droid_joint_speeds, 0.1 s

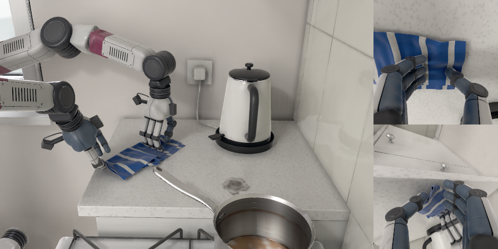R joints 138 25 61 108 104 41 147, 595 8 944, 26 41 -87, -38 87 30, 28, tips 0 -24 145, 23 22 147, 0 22 146, -23 22 147. L joints 131 4 38 45 -38 -77 -101, 746 137 929, -1 1 -100, 57 82 0, 34, tips 0 27 145, 23 -25 146, 0 -25 146, -23 -26 146. Torso joints 120. Camera 843 -807 1416, -2 91 -41, 100 2 0

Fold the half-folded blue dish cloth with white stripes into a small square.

[0.08, 0.11, 0.00, 0.13, 0.02, 0.03, 0.00, 0.78, 0.000, 0.000, 0.000, 0.000, 0.000, 0.000, 0.000, 0.000, 0.000, 0.000, 0.000, 0.000, 0.00, 0.00, 0.00, 0.01, 0.00, 0.00, 0.00, 0.72, 0.000, 0.000, 0.000, 0.000, 0.000, 0.000, 0.000, 0.000, 0.000, 0.000, 0.000, 0.000, 0.000]
